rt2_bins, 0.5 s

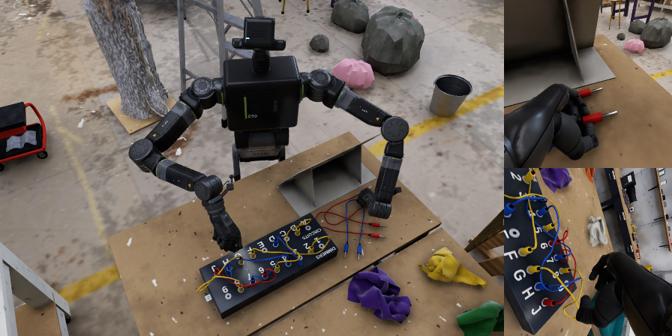R 561 -172 220, 32 -27 -91, 65 76 0, 17, tips 17 25 107, 17 70 108, 6 43 75, -10 40 67, -22 39 60. L 271 464 -2, -23 45 -86, 89 46 0, 5, tips 18 -32 107, 19 -59 109, 6 -44 74, -10 -40 66, -21 -39 59. Base. Camera 1167 -92 1365, -64 2 -77, 7 100 -3

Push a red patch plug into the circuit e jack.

0 128 128 128 128 128 128 210 128 128 128 128 128 128 128 128 128 128 128 128 128 128 128 128 128 128 128 128 128 255 129 114 120 130 141 119 129 128 123 128 128 124 128 128 124 128 128 128
